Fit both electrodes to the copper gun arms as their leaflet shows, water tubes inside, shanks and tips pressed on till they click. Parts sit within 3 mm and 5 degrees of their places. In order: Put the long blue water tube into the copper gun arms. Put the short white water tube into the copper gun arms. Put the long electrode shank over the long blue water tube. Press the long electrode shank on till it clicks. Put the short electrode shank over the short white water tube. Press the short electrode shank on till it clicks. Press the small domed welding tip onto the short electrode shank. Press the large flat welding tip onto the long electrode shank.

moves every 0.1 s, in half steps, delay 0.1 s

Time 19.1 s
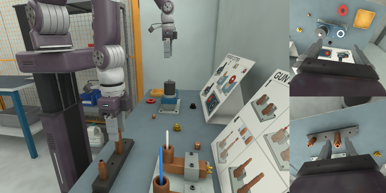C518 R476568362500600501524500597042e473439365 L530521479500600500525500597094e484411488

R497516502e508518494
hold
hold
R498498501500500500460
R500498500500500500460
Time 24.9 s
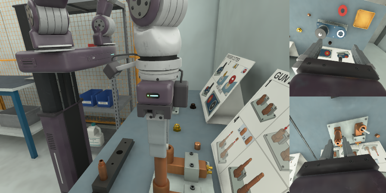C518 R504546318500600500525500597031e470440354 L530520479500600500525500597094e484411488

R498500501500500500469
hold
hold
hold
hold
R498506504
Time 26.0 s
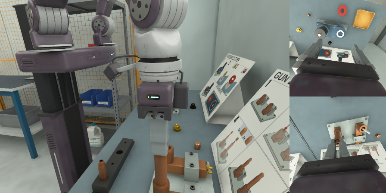C518 R505547318500600500525500597015e470441353 L529520480500600500525500597094e484411488

hold
R497514502
R497506502
R497500502
R497494502
R498492501
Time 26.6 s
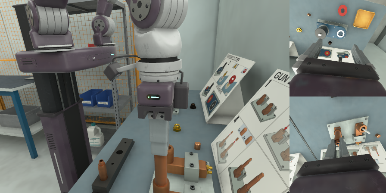C518 R505547318500600500525500597015e470440354 L530521479500600500525500597094e484411488

hold
hold
R498492501500500500527
hold
hold
hold
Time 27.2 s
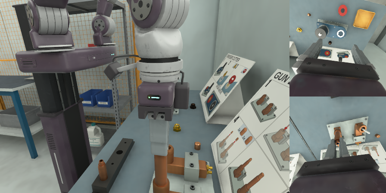C518 R505547318499600501524500597015e470440354 L530520479500600500525500597094e484411488

hold
hold
R493496507
R485490510
R469496518
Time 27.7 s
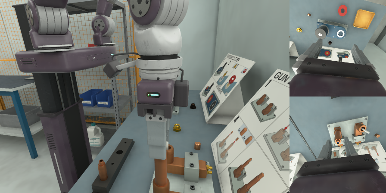C518 R504546319499600500525500597042e470440354 L530520479500600500525500597094e484411488

R449516529
R432532535
R424540538500502500500
R424544541
R424544541500500500500
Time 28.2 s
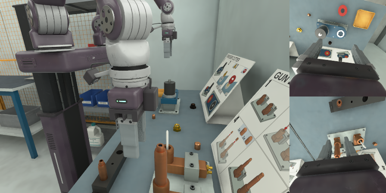C518 R491551326500600500525500597042e465436354 L529520479500600500525500597094e484411488

R427542541
R430540539
R442532531
R459522522
R476512514
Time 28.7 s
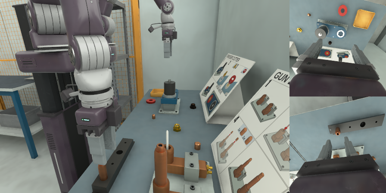C518 R472563335500600501525499597042e461438351 L530520479500600500525500597094e484411488

hold
hold
hold
R498514501
R498530501
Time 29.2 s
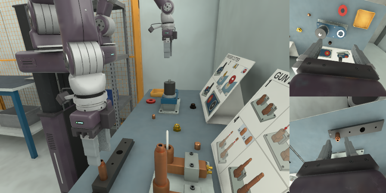C518 R470565337500600501525500597042e460439350 L530520479500600500525500597094e484411488

R498544501
R498548501
R498542501
R498532501
R497516502
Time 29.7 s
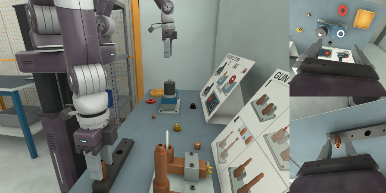C518 R469576337500600501525499597042e462450346 L530520479500600500525500597094e484411488

hold
hold
R499498503499500498460
R501498502499500498460
R500498500500500500466
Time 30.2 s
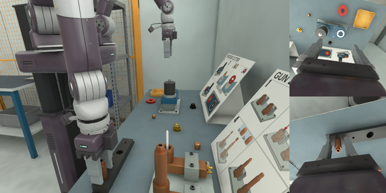C518 R469578337500600500525500597034e463452346 L530520479500600500525500597094e484411488

R498498501
hold
hold
R498480501
R499460503
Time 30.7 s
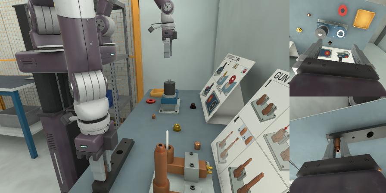C518 R469578337500600500525500597020e463452346 L530520479500600500525500597094e484411488

R507436503
R519422507
R544422512
R569432517
R584442519
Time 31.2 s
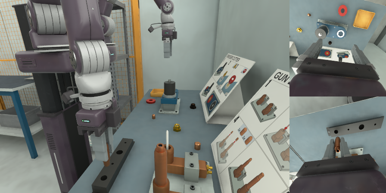C518 R474562338500600500525500597020e462438353 L529520479500600500525500597094e484411488

R590444520
R588446521
R587446519
R583448520
R574452518
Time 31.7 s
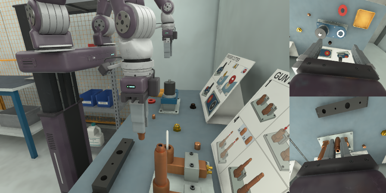C518 R497548342499600500525500597020e470430365 L530520479500600500525500597094e484411488

R558464515
R539476508
R518488505
R504494502
R498496501
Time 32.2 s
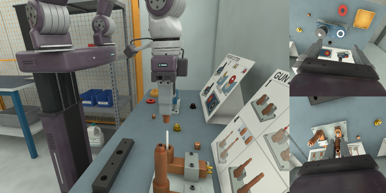C518 R511540345500600500525500597020e473429370 L530521479500600500525500597094e484411488

hold
R498500501
R500514500
R501528502
R501530502
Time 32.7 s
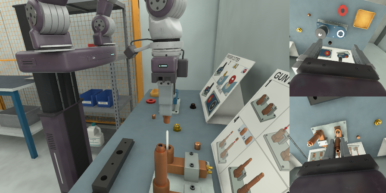C518 R511541345500600500525500597020e474430369 L530520479500600500525500597094e484411488

R498524501
R497522502
R497524502
R497536502
R498548501
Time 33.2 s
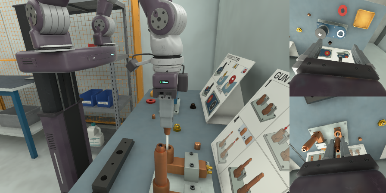C518 R511549345500600500525500597020e477436368 L530520479500600500525500597094e484411488

R498546501
R498538501497500499500
R497530502
R497524502499500498510
R498512501500500500507
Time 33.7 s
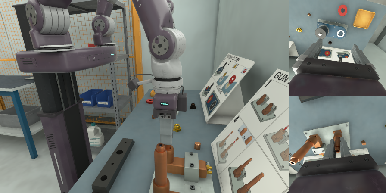C518 R511561345499600500525500597020e480444366 L530520479500600500525500597094e484411488

hold
hold
R498496501
R498480501
R498462501
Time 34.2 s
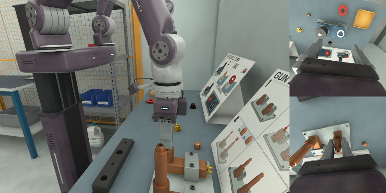C518 R511563345499600500525500597027e481446365 L530520479500600500525500597094e484411488

R498456501
R498460501
R498474501
hold
hold
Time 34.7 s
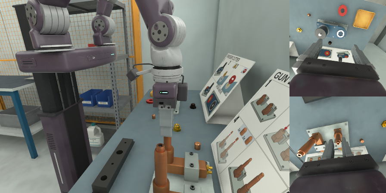C518 R511554345500600500525501597027e478439367 L530520479500600500525500597094e484411488

R498498501500500500473
hold
hold
hold
hold
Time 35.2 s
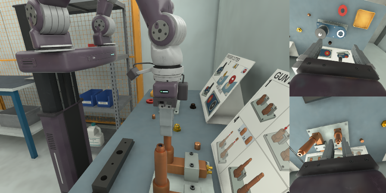C518 R511553345499600500525500597027e478439367 L530520479500600500525500597094e484411488

hold
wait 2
R498500501
R498508501
R498514501
R497522502
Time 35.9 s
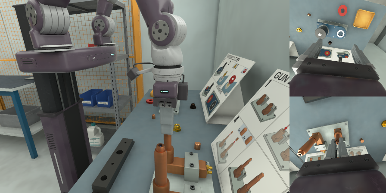C518 R512554345500600500525501597012e478439367 L530520479500600500525500597094e484411488

R497526502
R496522501
R497522499
hold
hold
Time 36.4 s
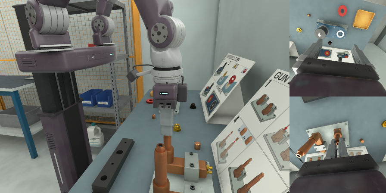C518 R511555345500600499525501597012e479440367 L529520480500600500525500597094e484411488

R498514501
R498506501
R498498501
R498492501
hold
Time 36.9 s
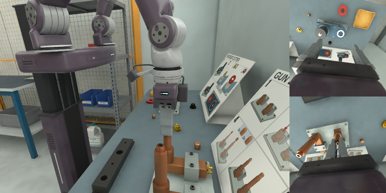C518 R511555345499600500525500597012e478440367 L530521479500600500525500597094e484411488

hold
R498490501
hold
R498490501499500498529
hold
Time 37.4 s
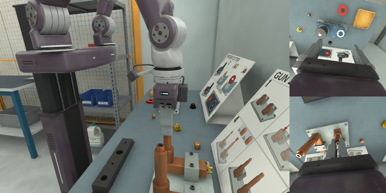C518 R511554345499600500525500597014e478439367 L530520479500600500525500597094e484411488

hold
hold
R498498501
R497484507
R496468519500498500500
